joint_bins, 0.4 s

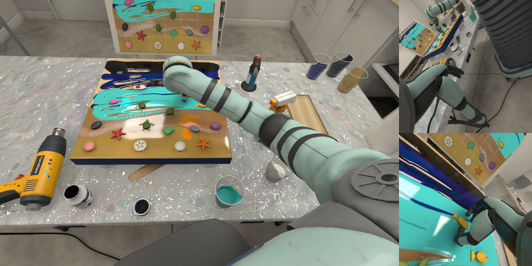R joints 47 29 -32 89 49 -124 120, 581 -227 113, 4 -3 -100, 72 -69 5, 17, tips 14 18 90, 14 60 92, 5 36 62. L joints -21 68 21 90 139 -99 -53, 271 518 101, -7 -3 -100, -41 91 0, 81, tips 13 16 100, 18 -95 101, 3 -95 102. Torso joints 256. Base. Head -25 50. Camera 118 -31 611, 49 -27 -83, -42 -91 5

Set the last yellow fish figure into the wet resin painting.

129 129 141 139 140 109 126 55 128 128 128 128 128 128 128 128 128 128 128 128 128 128 128 128 255 128 128 128 128 128 128 128 128 128 128 128 128 128 128 128
